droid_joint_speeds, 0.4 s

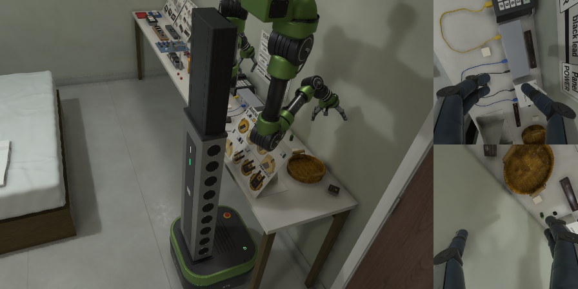R joints -26 -11 127 -41 -76 -111, 484 -115 344, 41 11 -91, -72 65 -24, 126, tips 0 -75 146, 12 74 147, -12 74 147. L joints 59 1 113 44 -98 111, 359 522 301, 11 3 -99, 93 -36 9, 52, tips 0 35 145, 12 -34 146, -12 -34 146. Torso joints 843. Base. Camera -612 -1136 1208, 35 70 -62, 92 -38 8

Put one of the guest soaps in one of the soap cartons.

[0.00, 0.00, 0.00, 0.00, 0.00, 0.00, 0.00, 0.000, 0.000, 0.000, 0.000, 0.000, 0.000, 0.000, 0.000, 0.000, 0.17, 0.07, -0.65, -0.18, 0.53, -0.07, 0.55, 0.000, 0.000, 0.000, 0.000, 0.000, 0.000, 0.000, 0.000, 0.000, 0.000, 0.000, 0.000, 0.000]
